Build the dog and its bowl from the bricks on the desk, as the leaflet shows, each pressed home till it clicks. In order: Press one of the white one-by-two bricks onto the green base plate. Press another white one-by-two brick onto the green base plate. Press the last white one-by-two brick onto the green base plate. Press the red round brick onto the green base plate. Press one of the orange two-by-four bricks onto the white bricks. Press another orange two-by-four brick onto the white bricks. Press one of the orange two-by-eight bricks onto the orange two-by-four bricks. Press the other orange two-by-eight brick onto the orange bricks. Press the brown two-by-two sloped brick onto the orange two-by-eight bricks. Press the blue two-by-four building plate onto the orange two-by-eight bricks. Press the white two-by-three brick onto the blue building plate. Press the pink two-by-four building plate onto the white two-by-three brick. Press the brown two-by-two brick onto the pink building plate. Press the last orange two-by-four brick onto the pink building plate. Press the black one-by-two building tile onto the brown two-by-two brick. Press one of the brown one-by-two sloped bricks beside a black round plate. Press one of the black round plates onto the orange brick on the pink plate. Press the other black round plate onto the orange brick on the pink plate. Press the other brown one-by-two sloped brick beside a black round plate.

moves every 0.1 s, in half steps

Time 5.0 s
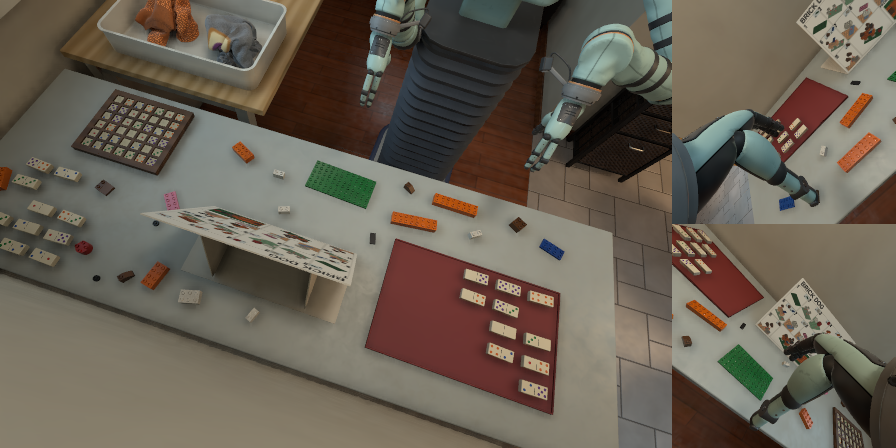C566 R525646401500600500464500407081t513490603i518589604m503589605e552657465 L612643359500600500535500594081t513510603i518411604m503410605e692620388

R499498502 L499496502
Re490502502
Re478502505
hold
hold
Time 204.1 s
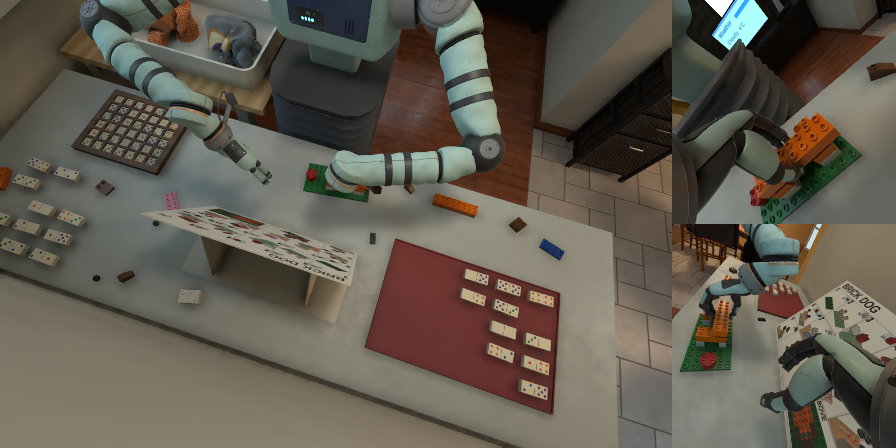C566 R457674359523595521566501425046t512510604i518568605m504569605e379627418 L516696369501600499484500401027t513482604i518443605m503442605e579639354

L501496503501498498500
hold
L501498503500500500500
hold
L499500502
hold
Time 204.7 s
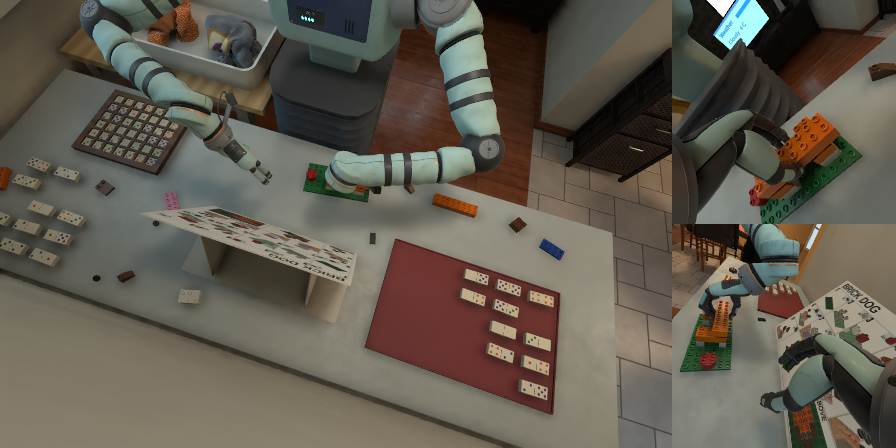C566 R457674359523595521566501425046t512510604i518568605m504569605e379627418 L516697369501600500484500401027t513482604i518443605m503442605e579639354

L501500503
L501502503
hold
L501504503
hold
L502504501
L502506501
hold
L501508503
hold
L502508501
L502510501
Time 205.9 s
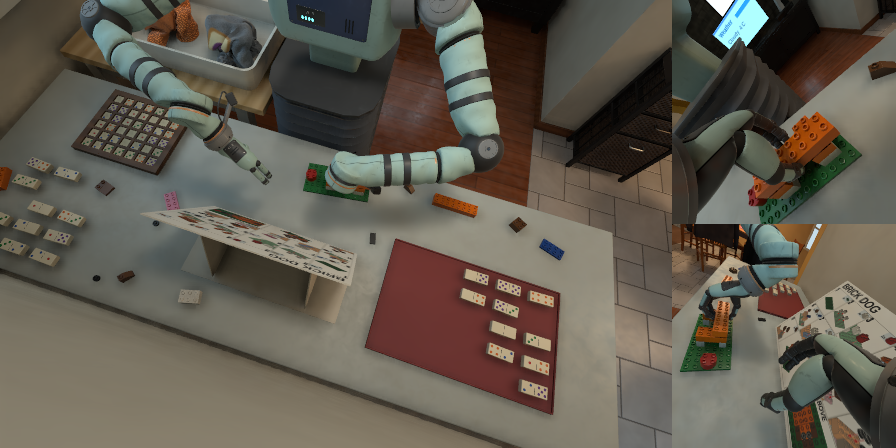C566 R457674359523595521566501425046t512510604i518568605m504569605e379627418 L516697369501600500484500401026t513482604i518443605m504443604e579640354

L502512501
hold
L502510501
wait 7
L502504501t502485497i499509498m500503500
L502502501t501494499i500504499m500501500
L502500501t500501500i501500500m500500499
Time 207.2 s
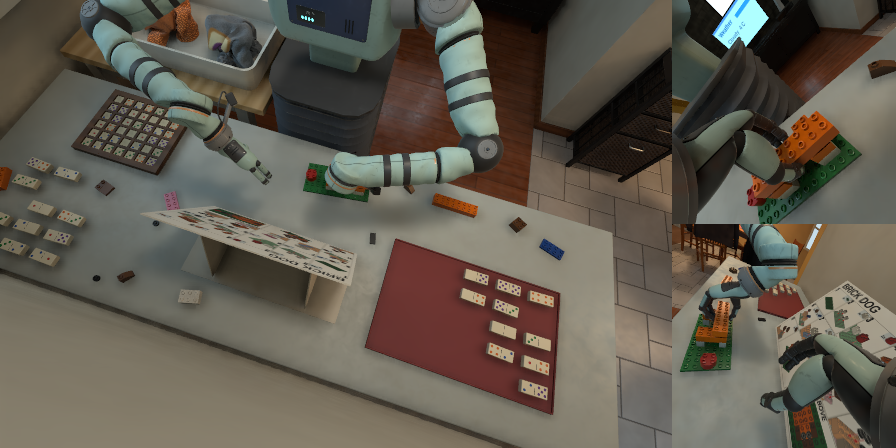C566 R457674359523595521566501425046t512510604i518568605m504569605e379627418 L516698369501600500484500401027t513482604i518443605m503442605e579640354

L501498503i500499500m500499500
L501494503t500502500i500499500m500499500
L499488502t500502500i500498500m500498500
L495476502501500503500t500503500i500497500m500497500
L492468503501502503500
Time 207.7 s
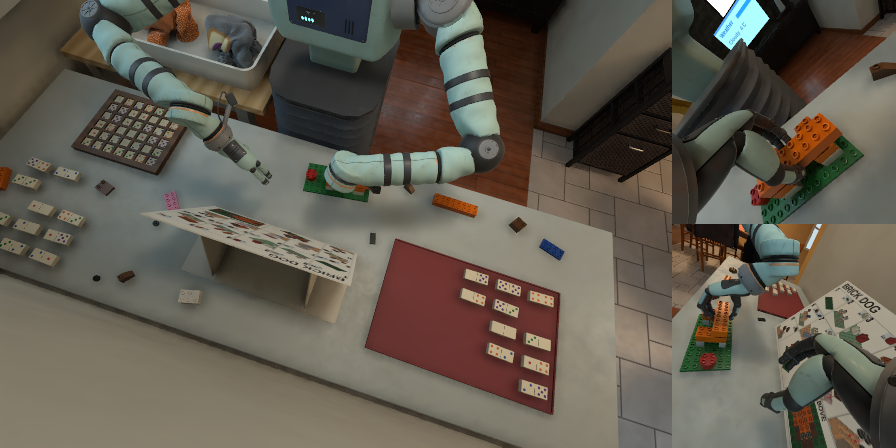C566 R457674359523595521566501425046t512510604i518568605m504569605e379627418 L515695369501600500484500401033t513485604i518440605m503440604e579638353

L492474503t500501500i500496500m500497500
L497484503
L499492502m500498501
R501498503
hold
hold
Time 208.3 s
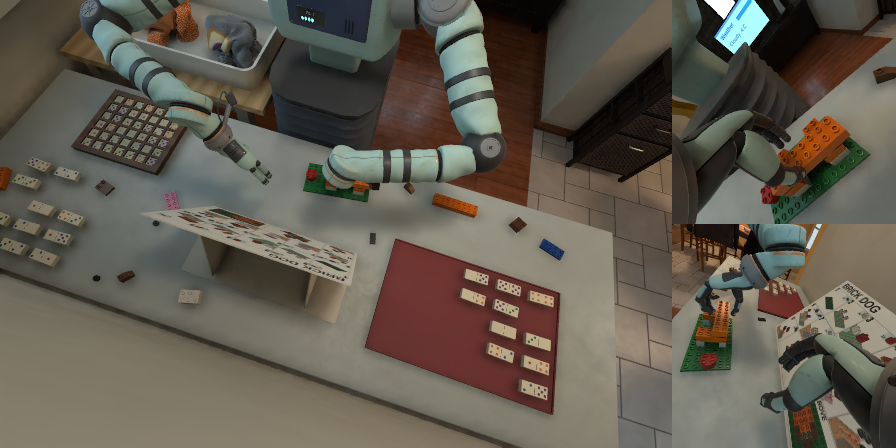C566 R457674359523595521566501425046t512510604i518568605m504569605e379627418 L514692369500600500483500401038t513487604i518436605m503436605e578636352

Lt500497500i499503500m500503500
Lt500495500i499505500m500505500
Lt500495500m500505500
Lt500496500i500505500m500506500
L500498500499500502500t500496500i500505500m500506500
Lt499496500i500505500m500506500
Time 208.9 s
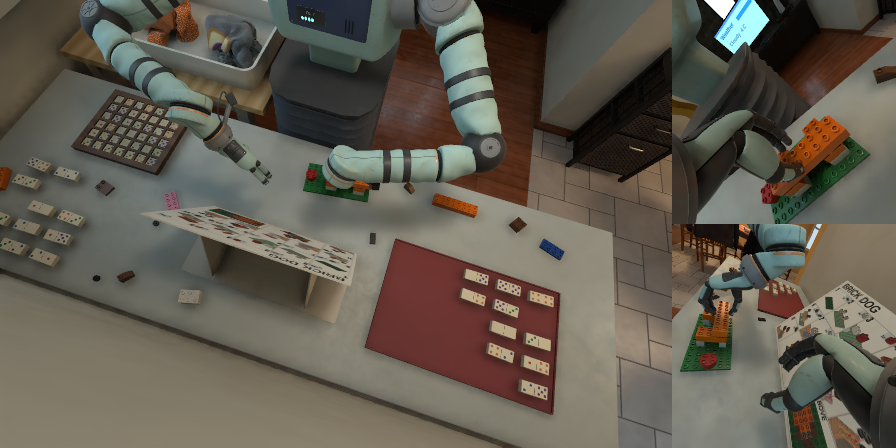C566 R457674359523595521566501425046t512510604i518568605m504569605e379627418 L514692369500600500483500401025t513481604i517443605m503444606e578637352

Lt499496500i500505500m500506500
Lt500496500i500505500m500506500
L501500503t500496500i500505500m500506500
L503502503t500496500i500505500m500506500
L502502501t500495500i500505500m500506500
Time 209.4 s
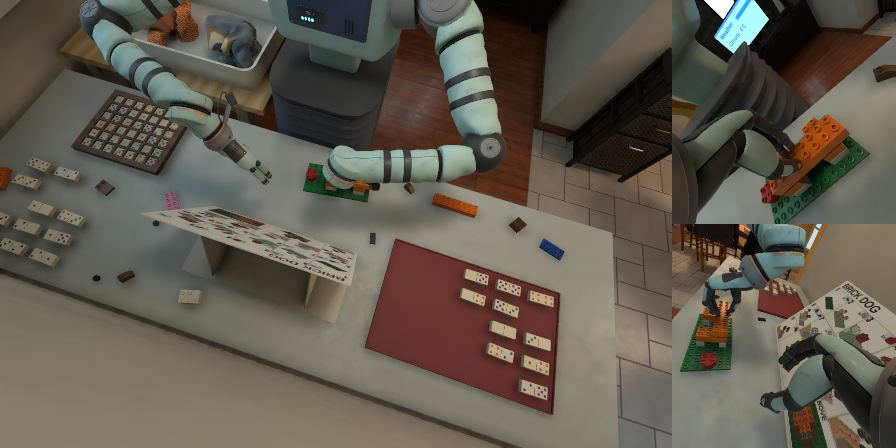C566 R457674359523595521566501425046t512510604i518568605m504569605e379627418 L514692369500600500483500401012t513476604i517450605m503452606e578637352

L502502501t500495500i500505500m500506500
Lt500495500
L502502501t500497499i500503499m500501499
L500504500t501493497i500505497m500501498
L499506502
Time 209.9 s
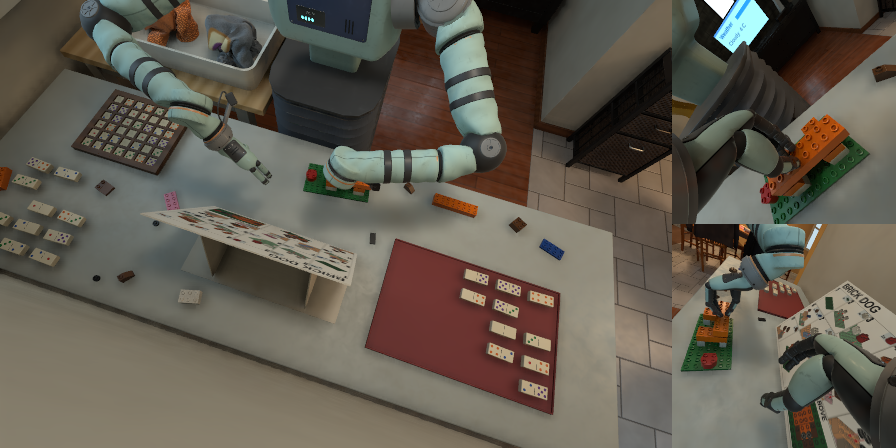C566 R457674359523595521566501425046t512510604i518568605m504569605e379627418 L514692369499600500483500401005t512472604i518452606m503458605e578637353

L501506503t501493498
L501506503i499506498
L501508503
L501508503
L501510503
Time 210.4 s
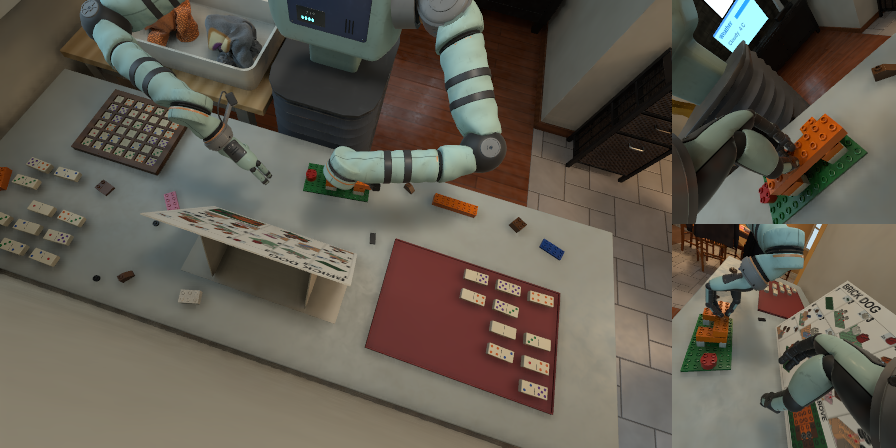C566 R457674360523595521566501425046t512510604i518568605m504569605e379627418 L514693369499600500483500401003t512472604i518453605m503459604e578637353

L499512502
L500512504
L500512504
hold
L499512502t502491498i500504499
